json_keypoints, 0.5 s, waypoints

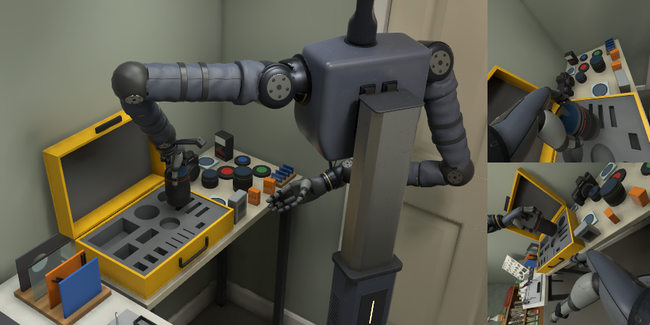R 175 112 161, -51 86 -9, 78 42 -46, 96, tips 15 -12 123, 21 106 124, 4 106 125, -13 107 122, -28 104 102. L 351 384 203, 0 -1 -100, -89 46 -1, 67, tips 15 -6 124, 24 -87 125, 5 -88 125, -10 -42 56, -22 -42 51. Base. Camera -1265 836 1290, 79 -32 -53, -36 -93 3
{"right": {"points": [236.1, 8.7, 171.1, 129.8, 87.4, 187.5, 220.6, 135.7, 133.8], "thumb": [15.0, -12.0, 123.1], "index": [21.1, 105.7, 124.2], "middle": [4.0, 106.2, 125.3], "ring": [-12.5, 106.7, 121.6], "little": [-28.1, 104.4, 102.2]}, "left": {"points": [350.3, 384.6, 323.1, 312.1, 404.0, 202.9, 389.3, 363.8, 203.3], "thumb": [15.4, -5.7, 124.5], "index": [24.3, -87.2, 125.4], "middle": [5.3, -88.2, 125.4], "ring": [-10.4, -42.2, 56.0], "little": [-22.1, -42.1, 50.8]}, "base": [0.0, 0.0, 0.000]}

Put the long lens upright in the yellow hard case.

{"right": {"points": [235.2, 8.8, 171.1, 128.9, 87.6, 187.4, 219.8, 135.9, 133.8], "thumb": [14.9, -11.9, 123.1], "index": [21.1, 105.6, 124.3], "middle": [3.9, 106.2, 125.3], "ring": [-12.6, 106.7, 121.6]}, "left": {"points": [368.3, 474.4, 306.8, 336.4, 490.6, 186.7, 400.8, 457.4, 187.0], "thumb": [17.2, -40.0, 119.2], "index": [22.3, -69.6, 124.3], "middle": [5.6, -71.6, 122.4], "ring": [-10.6, -42.4, 55.8], "little": [-21.5, -41.7, 51.1]}}
